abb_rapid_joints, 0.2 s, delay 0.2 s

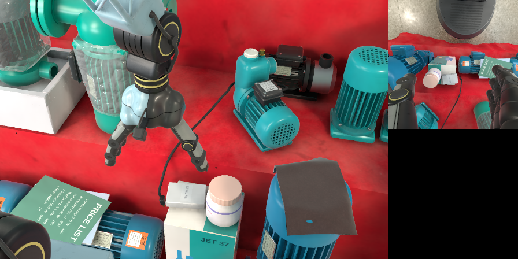R joints 6 6 -12 141 2 33 -109, 428 -110 297, 0 0 -100, 0 100 0, 152, tips 0 -92 176, 30 90 178, 0 90 178, -30 90 178. Torso joints 486. Camera -143 -318 906, 73 17 -67, 23 -97 0
MoveAbsJ [5.6,6.4,-11.7,140.8,2.3,33.0,-109.1], vmax, fine, tool0;
g_MoveTo 152.3;
Set_thumb [0.0,-92.3,176.1];
Set_index [30.3,90.1,178.2];
Set_middle [0.0,90.1,178.2];
Set_ring [-30.3,90.1,178.2];
Set_torso [486.1];

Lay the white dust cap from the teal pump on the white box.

MoveAbsJ [5.7,5.3,-11.4,140.4,1.8,34.5,-108.6], vmax, fine, tool0;
Set_torso [447.4];
